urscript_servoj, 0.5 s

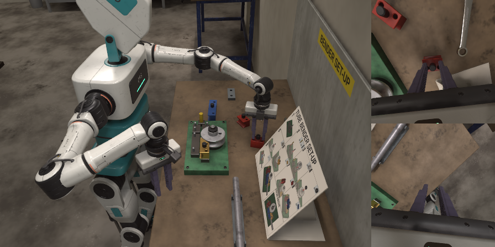R joints 101 86 -81 122 -79 106 -97, 331 -390 210, 0 0 -100, -71 -70 0, 30. L joints 88 6 -100 39 -84 82 -62, 621 109 54, 0 0 -100, 100 -8 0, 32. Torso joints 404. Base. Camera 602 -1100 1038, -20 77 -60, 98 21 -6
servoj([1.7664, 1.5011, -1.4160, 2.1222, -1.3708, 1.8556, -1.6968]) # right
rq_move(194) # right
servoj([1.5298, 0.1010, -1.7388, 0.6726, -1.4591, 1.4331, -1.0819]) # left
rq_move(191) # left
set_torso([0.404])
set_base([0.000, 0.000, 0.0000])

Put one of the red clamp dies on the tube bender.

servoj([1.7671, 1.5044, -1.4153, 2.1248, -1.3702, 1.8556, -1.6973]) # right
servoj([1.5548, 0.1009, -1.7314, 0.6751, -1.4526, 1.4578, -1.0804]) # left
rq_move(254) # left
set_base([0.000, 0.000, -0.0002])
